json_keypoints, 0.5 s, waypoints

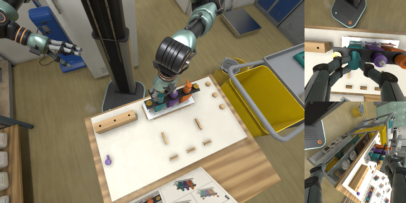R 187 -76 196, -3 76 -65, 1 65 76, 126, tips 0 -75 146, 12 74 147, -12 74 147. L 304 325 184, 1 -1 -100, -49 87 -2, 14, tips 0 15 145, 12 -17 146, -12 -15 145. Base. Camera 550 287 692, -38 1 -92, -10 99 5
{"right": {"points": [190.6, -167.3, 274.2, 186.1, -124.2, 140.6, 187.4, -28.8, 251.2], "thumb": [0.0, -74.9, 145.6], "index": [11.5, 73.7, 146.7], "middle": [-11.5, 73.7, 146.7]}, "left": {"points": [303.5, 326.6, 303.7, 296.2, 339.5, 183.4, 312.6, 310.1, 184.0], "thumb": [0.0, 14.8, 144.9], "index": [11.5, -16.8, 146.0], "middle": [-11.5, -15.0, 145.4]}, "base": [0.0, 0.0, 0.000]}

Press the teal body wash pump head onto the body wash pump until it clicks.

{"right": {"points": [191.1, -167.0, 274.4, 186.6, -124.2, 140.7, 187.8, -28.5, 251.1], "index": [11.5, 73.6, 146.8], "middle": [-11.5, 73.6, 146.8]}, "left": {"points": [303.0, 326.7, 299.5, 298.3, 333.8, 179.3, 308.3, 315.9, 179.6], "thumb": [0.0, -2.9, 136.5], "index": [11.5, -0.9, 140.3], "middle": [-11.5, -1.8, 140.7]}, "base": [-0.1, 0.1, 0.000]}
